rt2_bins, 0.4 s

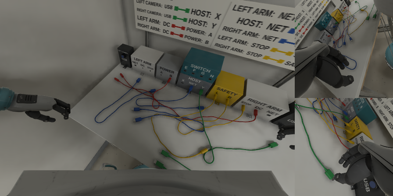R 244 -552 74, 5 -8 -100, 89 46 1, 27, tips 15 26 125, 24 68 125, 6 68 126. L 311 330 152, 0 0 -100, -42 91 0, 28, tips 15 -25 124, 24 -68 126, 6 -68 125. Base. Head 0 55. Camera 125 0 547, 57 0 -82, 0 -100 0

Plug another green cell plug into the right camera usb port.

0 129 128 115 128 130 106 181 128 128 128 128 128 128 128 128 128 128 128 128 128 128 128 180 128 128 128 128 128 128 128 128 128 128 128 128 128 128
